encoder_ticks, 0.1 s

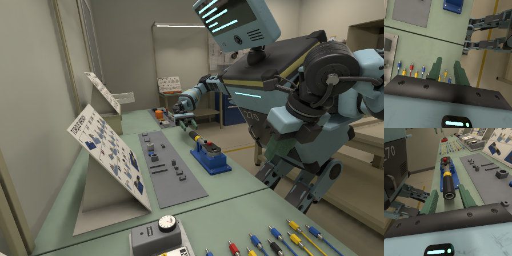R joints 95 94 -91 124 -17 54 -110, 331 -260 85, 0 96 -26, 100 0 1, 50. L joints 113 97 -64 135 124 -83 -49, 315 319 174, 0 -46 -89, -100 0 0, 30. Torso joints 331. Base. Camera 631 651 368, -31 -91 -28, -94 34 -6
3129,3118,1008,3454,1859,2661,793,50,3337,3154,1315,3589,3456,1108,1486,30,331,0,0,2048

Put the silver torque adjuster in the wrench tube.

3152,3120,1062,3461,1760,2672,905,55,3337,3153,1315,3589,3456,1108,1486,30,331,0,0,2048
